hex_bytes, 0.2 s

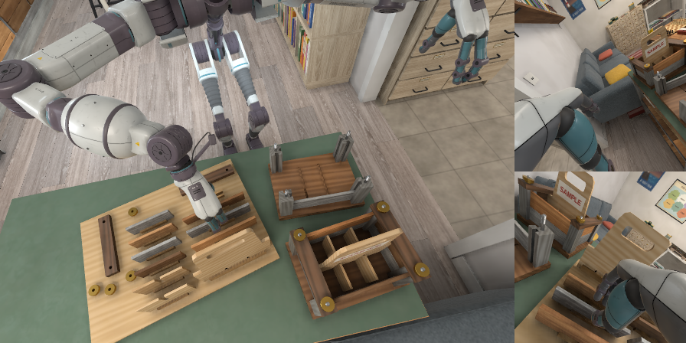R -174 688 258, 0 100 1, 43 1 -90, 19, tips 21 38 154, 33 78 154, 9 78 154. L 477 477 605, 1 100 0, -34 0 94, 119, tips 21 14 152, 30 -130 154, 6 -130 154. Camera 1523, -6 86 50, 100 7 0

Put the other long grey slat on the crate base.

8027FB8AB800800800D528008008008008008008008008007FE801800800800800000800800800800800800800800800
